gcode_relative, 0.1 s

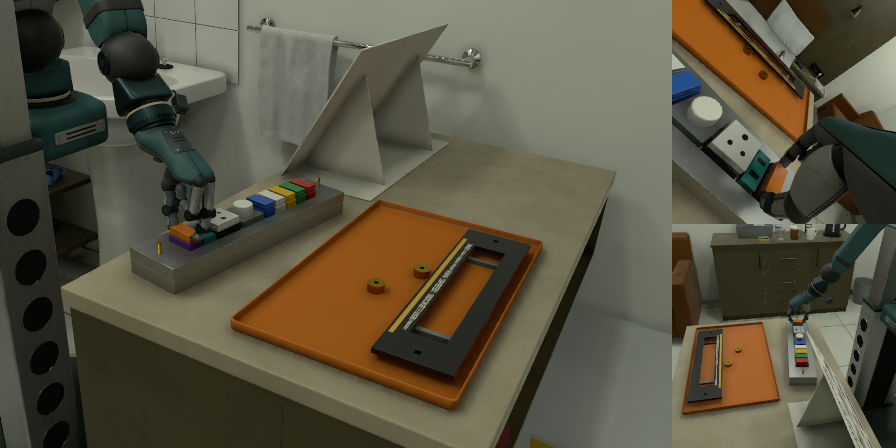R -90 -450 65, -10 2 -99, -20 -98 0, 21, tips 15 21 124, 16 71 125, 6 44 63. Base. Camera -750 -989 475, 82 39 -43, 45 -89 6

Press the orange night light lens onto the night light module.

G91 G1 X0.1 Y0.3 Z1.2 A0.0 B0.0 C0.0 S6.1
